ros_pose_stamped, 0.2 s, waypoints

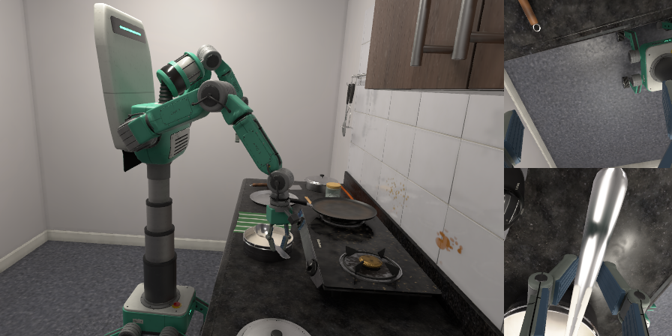R 566 -482 119, 3 -7 -100, -95 -33 0, 21. L 324 439 310, 0 0 -100, 0 -100 0, 116. Base. Camera 535 -1476 612, -6 97 -23, 100 8 5
right_pose: {position: {x: 0.5659, y: -0.4816, z: 0.1188}, orientation: {x: 0.814, y: -0.580, z: 0.031, w: 0.021}}
right_gripper: {position: 0.0214}
left_pose: {position: {x: 0.3238, y: 0.4385, z: 0.3096}, orientation: {x: -1.000, y: 0.000, z: 0.001, w: 0.001}}
left_gripper: {position: 0.1160}
base: {forward: 0.0000, left: 0.0000, turn_left: 0.000}

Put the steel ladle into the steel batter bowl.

right_pose: {position: {x: 0.5635, y: -0.4402, z: 0.1210}, orientation: {x: 0.791, y: -0.607, z: 0.059, w: 0.048}}
right_gripper: {position: 0.0003}
left_pose: {position: {x: 0.3236, y: 0.4388, z: 0.3095}, orientation: {x: -1.000, y: 0.000, z: 0.001, w: 0.000}}
base: {forward: 0.0000, left: -0.0001, turn_left: 0.000}
